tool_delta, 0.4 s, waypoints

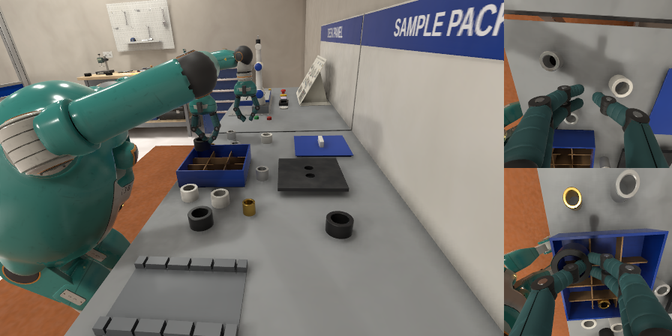R -168 302 882, 3 100 0, 100 -3 -8, 1, tips 0 -10 145, 12 7 146, -12 9 146. L -36 291 1089, 0 100 0, 99 0 -10, 12, tips 0 15 145, 12 -14 146, -12 -14 146. Base. Camera 1247, -2 43 90, 100 5 0

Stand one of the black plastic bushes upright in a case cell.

R504495526500500500499t500525486i500480490m500480491 L500500500501500500500t500499500i500500500m500500500 B500500500
